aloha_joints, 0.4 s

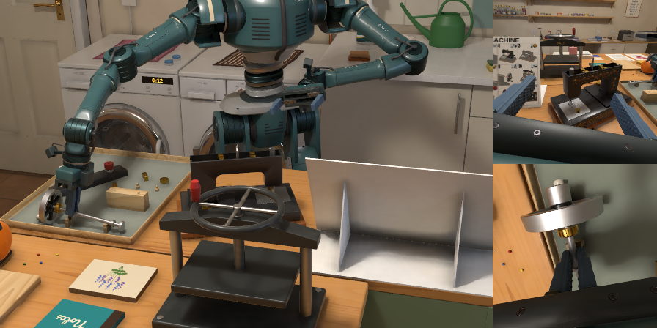R joints 59 64 -72 38 -101 64 -78, 445 -693 50, 7 -21 -98, -81 57 -18, 9. L joints 66 27 -105 125 -33 -63 -95, 415 -73 229, 76 -64 -6, -64 -74 -21, 110. Torso joints 500. Base. Camera 2088 -742 888, -87 27 -42, 31 95 -3
[1.144, 0.474, -1.838, 2.182, -0.584, -1.096, -1.663, 1.00, 1.024, 1.110, -1.248, 0.668, -1.754, 1.126, -1.363, 0.08, 0.500, 0.000, 0.000, 0.000]

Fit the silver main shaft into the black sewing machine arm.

[1.143, 0.476, -1.839, 2.183, -0.586, -1.096, -1.663, 1.00, 1.040, 1.134, -1.248, 0.705, -1.766, 1.147, -1.348, 0.00, 0.501, 0.000, 0.000, 0.000]
